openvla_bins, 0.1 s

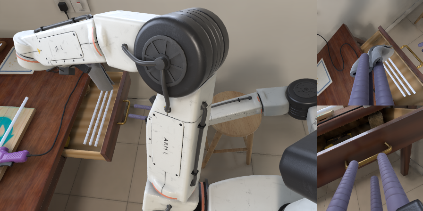R -103 33 924, -87 -11 48, 16 -98 6, 44. L -257 -160 743, 14 -11 98, 84 55 -6, 12. Camera 1460, -8 -56 -83

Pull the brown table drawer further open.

128 128 128 128 128 128 96 128 128 128 128 128 128 20
